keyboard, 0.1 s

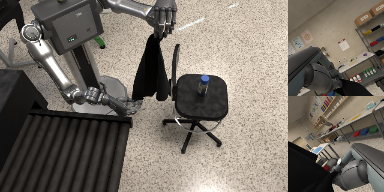R -92 1015 663, 88 31 37, 39 -3 -92, 0, tips 14 48 148, 26 58 149, 5 58 149, -15 58 145, -33 59 130. L 15 638 754, -14 77 -62, 6 63 78, 0, tips 17 -47 149, 25 -61 150, 5 -57 150, -15 -57 145, -33 -60 130. Camera 2145, -5 82 57, 100 7 0

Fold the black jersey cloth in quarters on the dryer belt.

R> thumb -1 -9 2 index 1 9 2 middle 0 7 1 ring 0 5 0 little 0 3 0
